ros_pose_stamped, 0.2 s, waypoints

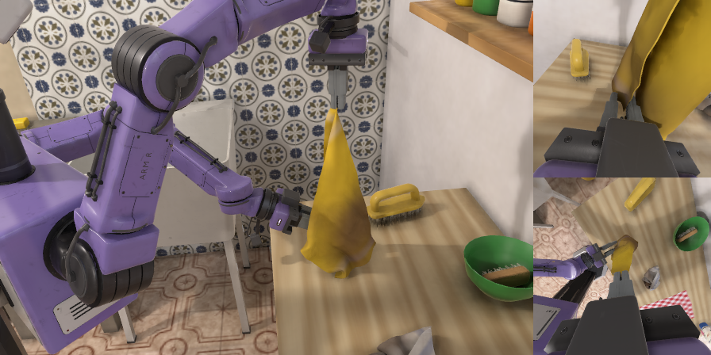R 525 -322 387, 4 2 -100, 45 -89 0, 2. L 522 -292 95, 59 -70 -41, -77 -64 0, 18. Camera -105 -764 684, 60 62 -51, 68 -73 -8
right_pose: {position: {x: 0.5252, y: -0.3222, z: 0.3871}, orientation: {x: -0.972, y: -0.233, z: -0.019, w: 0.003}}
right_gripper: {position: 0.0018}
left_pose: {position: {x: 0.5219, y: -0.2919, z: 0.0950}, orientation: {x: 0.759, y: -0.356, z: 0.494, w: 0.230}}
left_gripper: {position: 0.0179}

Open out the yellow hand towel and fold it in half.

right_pose: {position: {x: 0.5252, y: -0.3220, z: 0.3872}, orientation: {x: -0.972, y: -0.233, z: -0.019, w: 0.003}}
right_gripper: {position: 0.0050}
left_pose: {position: {x: 0.5231, y: -0.2908, z: 0.0952}, orientation: {x: 0.760, y: -0.354, z: 0.495, w: 0.229}}
left_gripper: {position: 0.0000}
